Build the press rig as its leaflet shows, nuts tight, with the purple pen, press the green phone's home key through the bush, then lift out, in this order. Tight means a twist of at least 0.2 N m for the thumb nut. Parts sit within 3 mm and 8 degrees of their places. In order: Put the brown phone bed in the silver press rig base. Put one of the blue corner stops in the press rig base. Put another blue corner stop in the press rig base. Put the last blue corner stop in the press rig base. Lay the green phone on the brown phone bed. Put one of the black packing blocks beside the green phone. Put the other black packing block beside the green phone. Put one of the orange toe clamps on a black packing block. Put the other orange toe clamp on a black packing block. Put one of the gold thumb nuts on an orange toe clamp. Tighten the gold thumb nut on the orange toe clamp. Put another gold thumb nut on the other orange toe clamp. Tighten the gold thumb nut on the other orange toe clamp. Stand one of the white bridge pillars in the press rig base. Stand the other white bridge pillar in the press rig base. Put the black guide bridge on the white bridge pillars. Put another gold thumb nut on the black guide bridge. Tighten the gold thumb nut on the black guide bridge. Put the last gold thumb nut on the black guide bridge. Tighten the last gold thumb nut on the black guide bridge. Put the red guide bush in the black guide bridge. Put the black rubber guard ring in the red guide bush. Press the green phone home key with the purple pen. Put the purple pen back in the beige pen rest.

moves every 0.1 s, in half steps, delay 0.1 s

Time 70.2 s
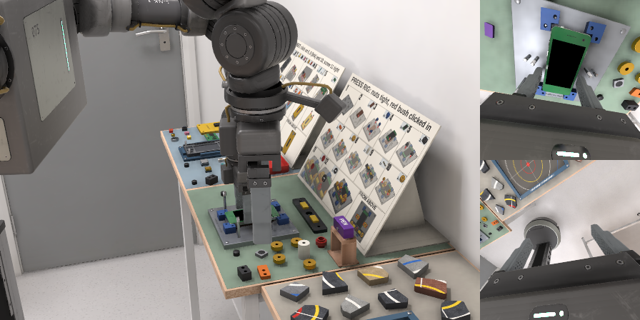C522 R501590425500600500498500400110e449495400 L494664571500600500525500403064e488564622

L474442560500484500466
L467462585500478500500e461464587
L467484595498474501500
L466494603498472501500
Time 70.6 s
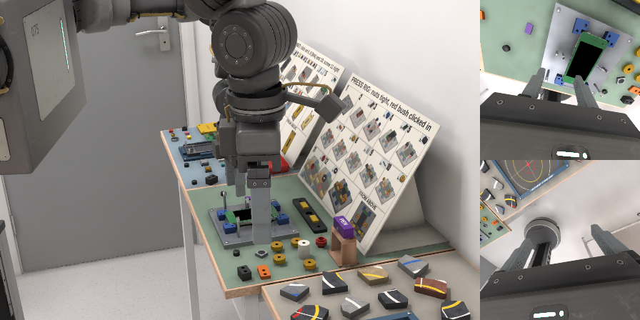C522 R501590425500600500498500400110e449495400 L488655584501600500536500407047e484556634

L464496604501472502500
L463496606501474502500
L461496604500474500500
L461494604500474500500
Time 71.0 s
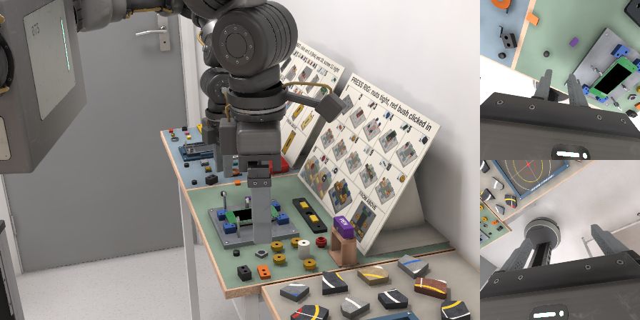C522 R501590425500600500498500400110e449495400 L481654605500600500553500415030e469555654

L461496604500474500500e404486576
L466506596501476502500e412492563
L472520581500478500500
L481540553501484502500
